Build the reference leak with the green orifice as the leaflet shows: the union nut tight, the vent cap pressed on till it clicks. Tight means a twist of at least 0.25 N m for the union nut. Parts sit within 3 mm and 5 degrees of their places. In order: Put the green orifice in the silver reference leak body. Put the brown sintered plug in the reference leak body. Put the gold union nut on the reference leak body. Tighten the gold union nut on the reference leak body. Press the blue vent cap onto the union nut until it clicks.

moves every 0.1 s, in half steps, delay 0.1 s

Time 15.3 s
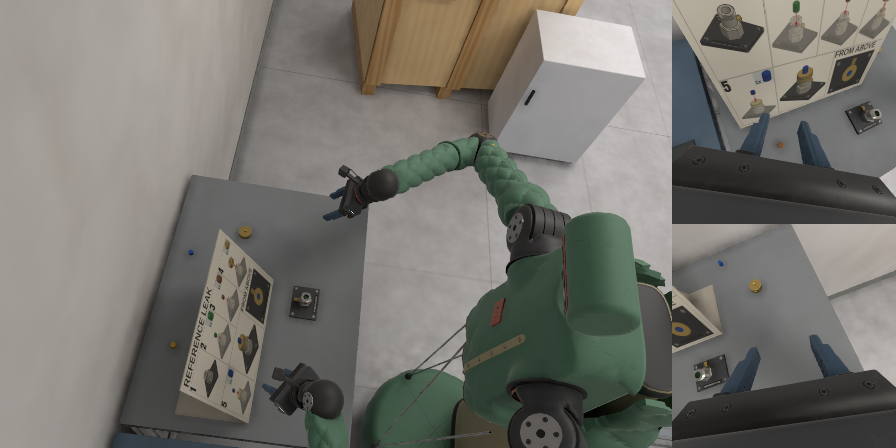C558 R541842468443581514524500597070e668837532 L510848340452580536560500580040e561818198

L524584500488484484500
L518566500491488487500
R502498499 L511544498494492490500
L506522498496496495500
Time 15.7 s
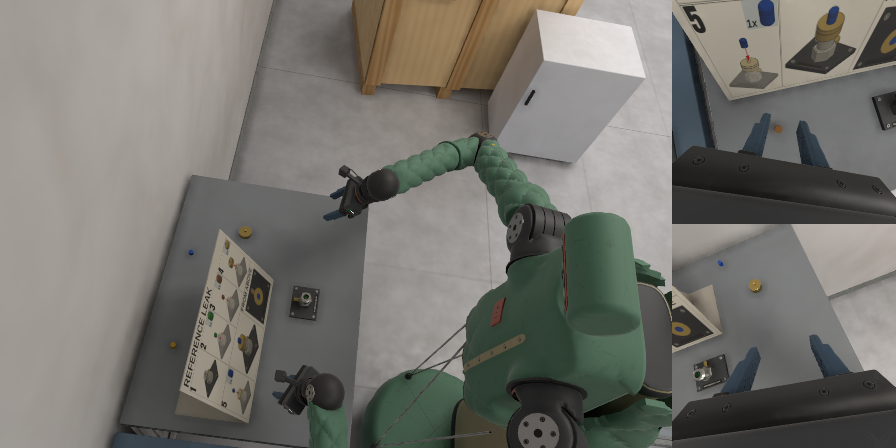C558 R541842468443581514524500597070e668837532 L514866340458587525551500586037e560826203

L503508497499498498500
Le494496505
hold
hold
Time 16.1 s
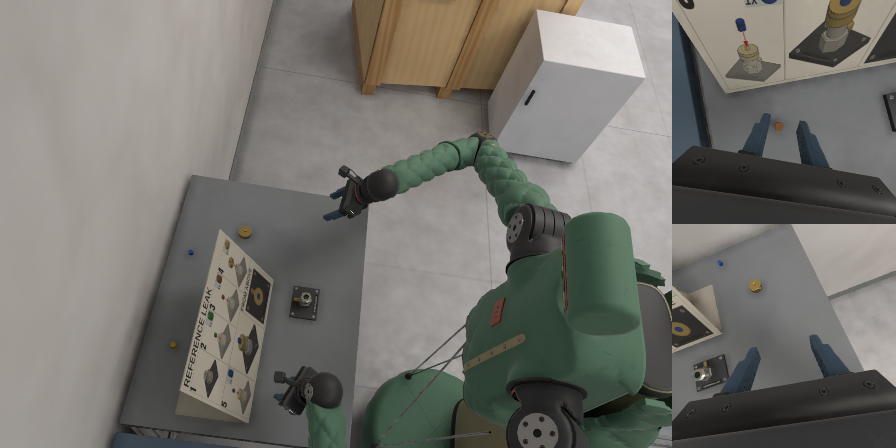C558 R541842468443581514524500597070e668837532 L515868340459588523550500587037e559826203

hold
hold
R502496496 L502496496
R500496494 L503494495
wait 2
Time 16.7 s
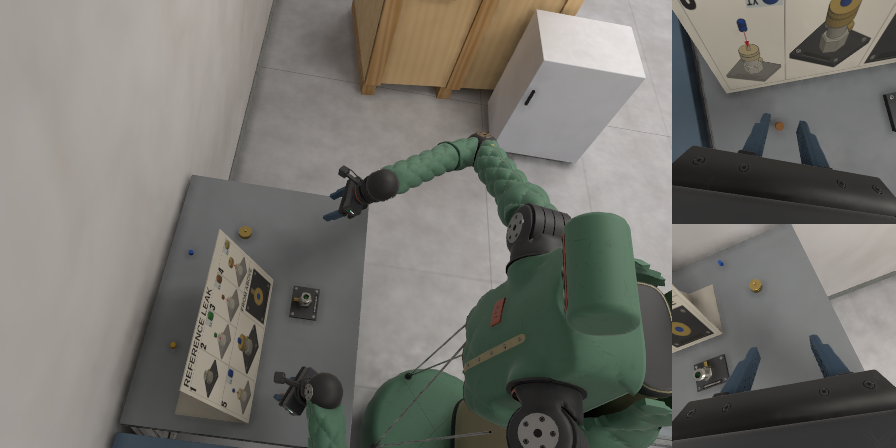C558 R541842467443581514524500597070e667837531 L515867339459588523550500587037e560825203

hold
L502508499
L502522499500500500495
L502536499
L500544497500500500494
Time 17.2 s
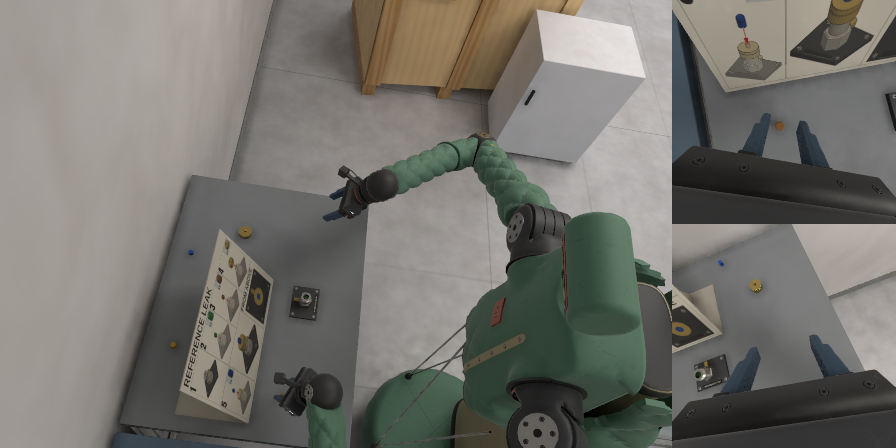C558 R541842467443581514524500597070e667837531 L515871340459588523550500587032e561827203

L500542497
L502532499
L502520499
L502510499500498500500
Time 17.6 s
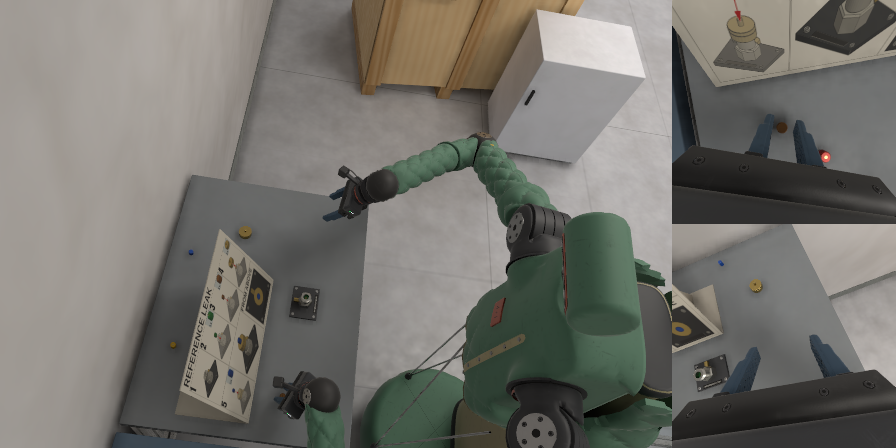C558 R541842467443581514524500597070e667837531 L515879340459588523550500587028e563830203

hold
R503498497 L503498497500500500497
hold
hold
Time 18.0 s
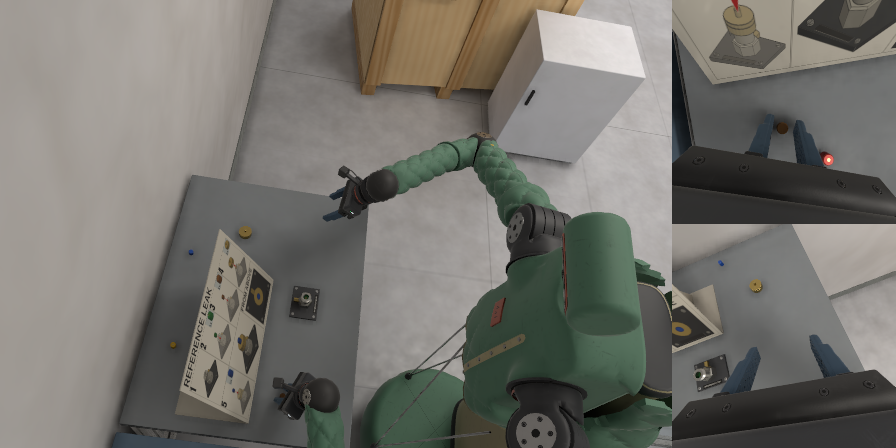C558 R541842467443581514524500597070e668837531 L515880339459588523549500587028e563831203

L502498499
hold
hold
L502498499500500500475
hold
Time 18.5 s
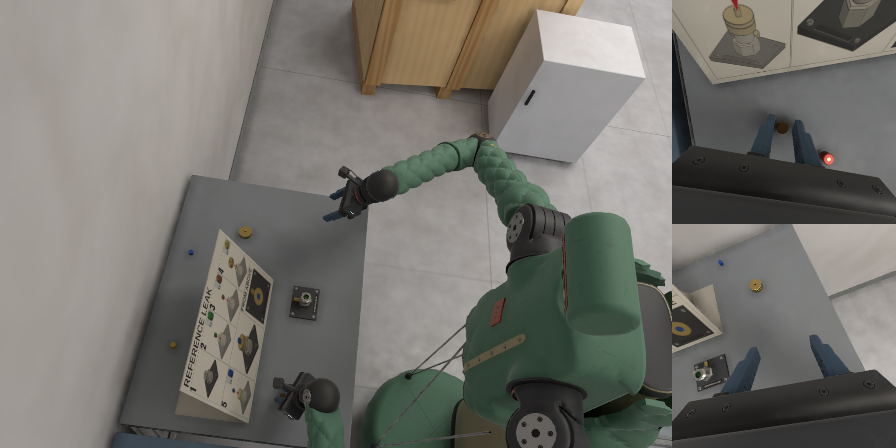C558 R541842467443581514524500597070e668837531 L515880340459588523549500587015e563831204

hold
hold
L502488499
L503470500
L506448522500502500500e470488520
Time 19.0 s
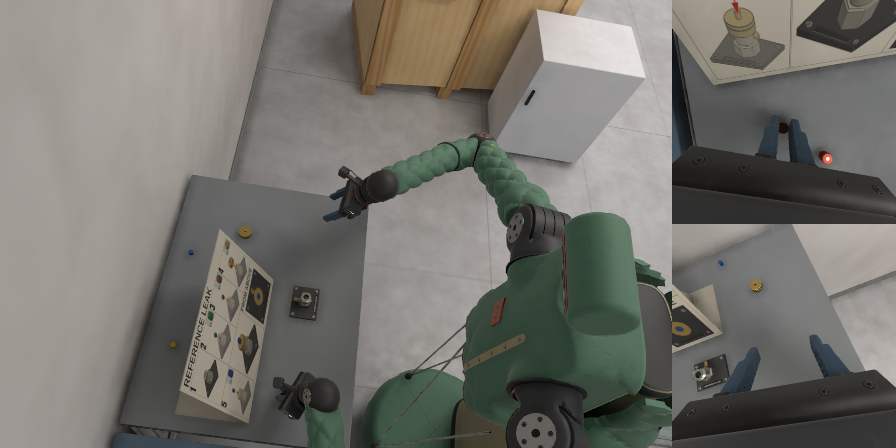C558 R541842467443581514524500597070e668837531 L515877340459588523549500587015e562830204

L513428558500504500500e445496553
L519428592500508500500e427512584
L523444612500512500500e424522605
L522462621500514500500e429526614
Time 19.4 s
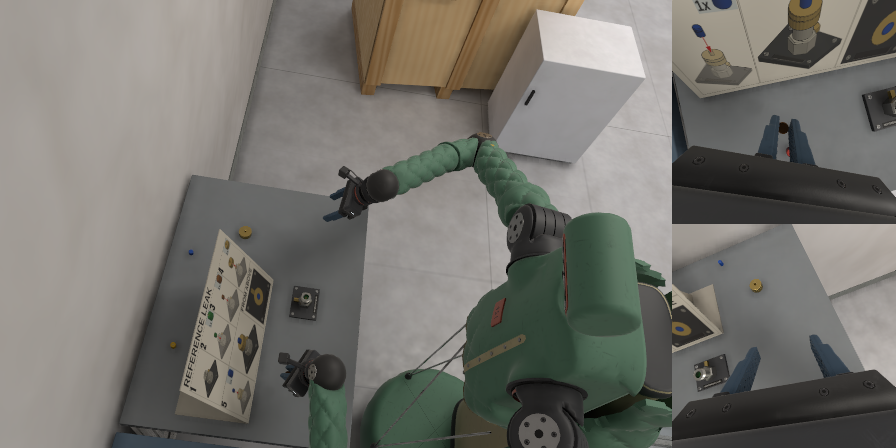C558 R541842467443581514524500597070e667837531 L518864357461588525554500584015e549832219

L525470624500516500500e434524620
L526480622500518500500e443524621
L525486621501518502500e450520620
L527496620503518500500e459518620
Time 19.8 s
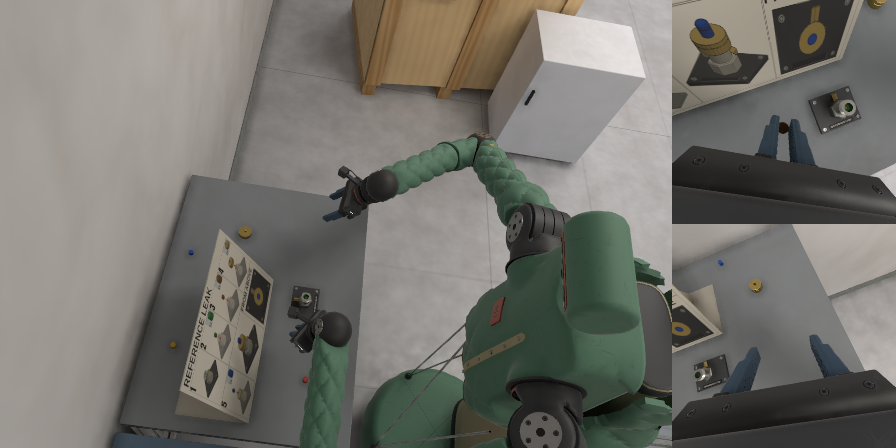C558 R541842467443581514524500597070e667837531 L523860384464589529564501577015e536836244

L524504614502518499500
L521510601500518500500
L518518577501516502500
L513520549501514502500
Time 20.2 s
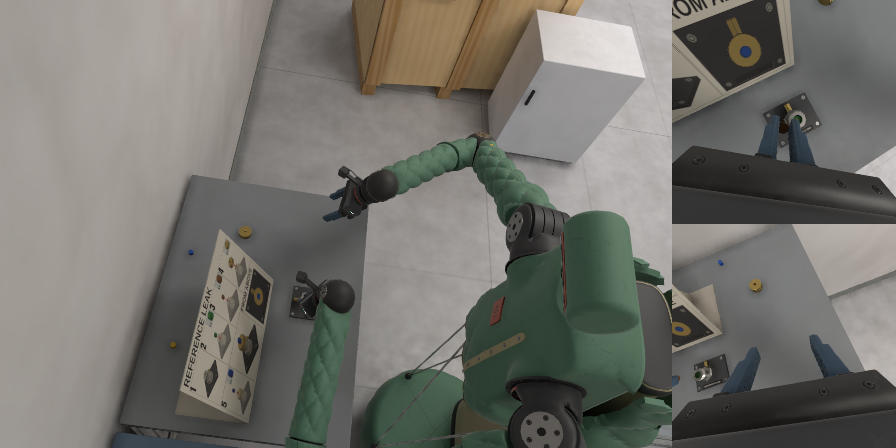C558 R541842467443581514524500597070e667837531 L527863405468589534573501568015e531839264

L508514525503510500500
L505508509502506499500
hold
hold
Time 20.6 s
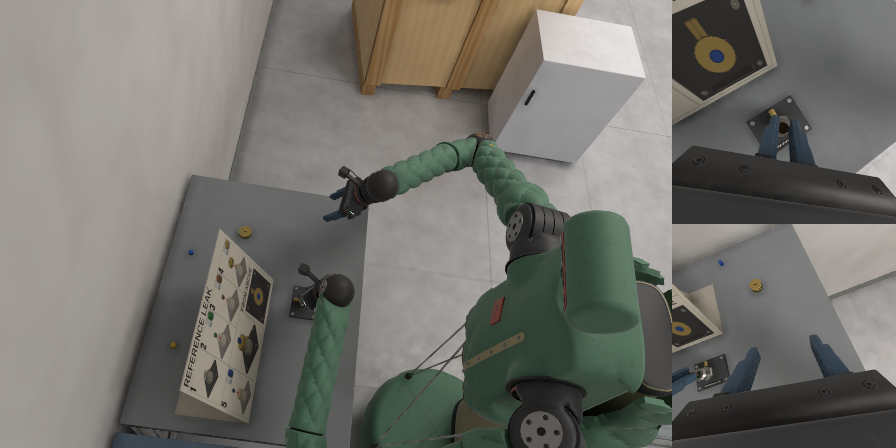C558 R541842467443581514524500597070e667837531 L528866409470588536576500564015e531841266

hold
L502500499
L502504499
L503506497
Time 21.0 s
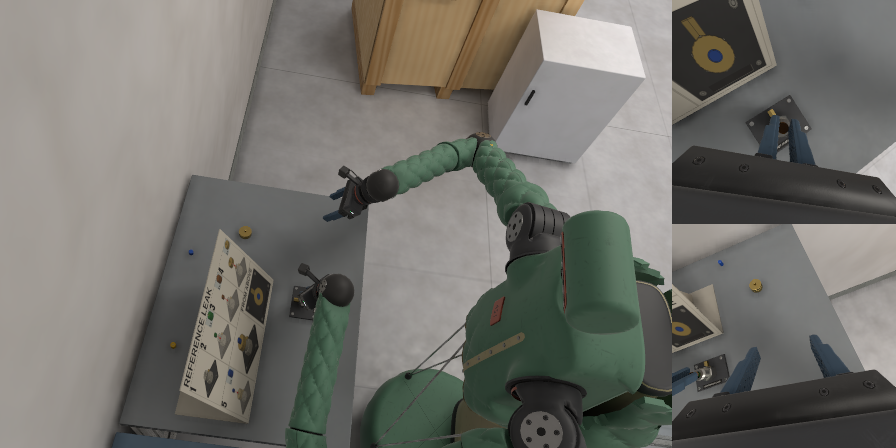C558 R541842467443581514524500597070e667837531 L528866409470588536576500564015e532841267

L503508497500500503500
L500508497
L502508499500500500500
L502508499
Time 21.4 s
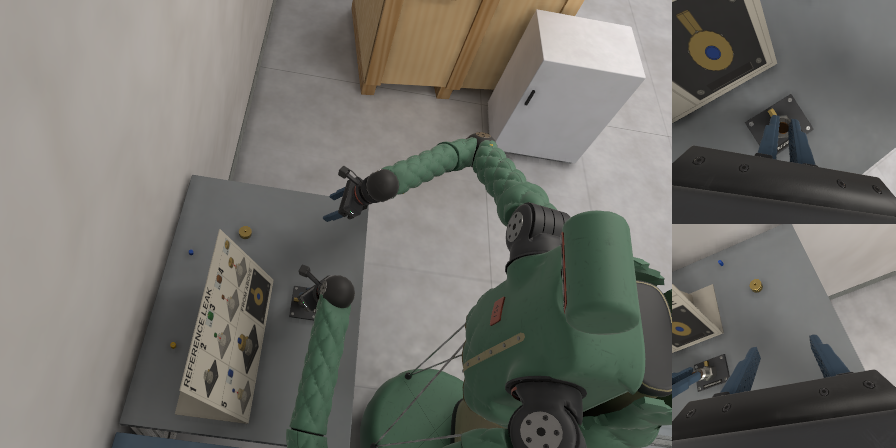C558 R541842467443581514524500597070e667837531 L528869409469588536576501564015e532842266

hold
hold
hold
L502496499500500500511
hold
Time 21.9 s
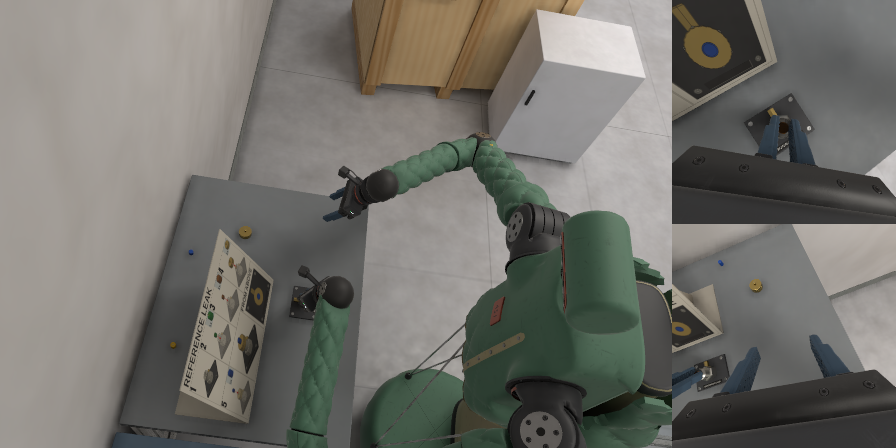C558 R541842467443581514524500597070e667837531 L528869409470589535576501564015e532842266

hold
hold
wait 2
R486500496500490497500 L502480496501500502510
R465506493499478493497 L502460493501500502519
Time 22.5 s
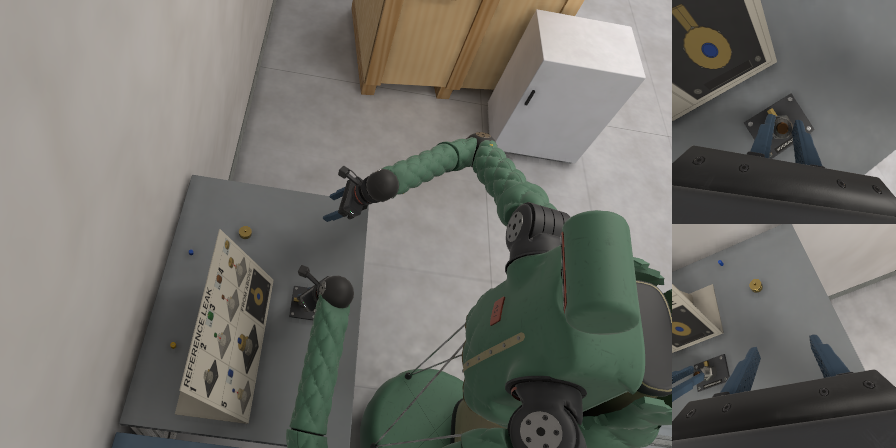C558 R541842467443581513523500597070e666837531 L528869409470588535576500564035e532842266

R433516489500458487500 L500430482
R409526486499440480500 L500410466501498502509
R400530486502430477500 L500410445504494502500e487458464
R402530487505424475497e383514474 L500420426504490502509e494460441
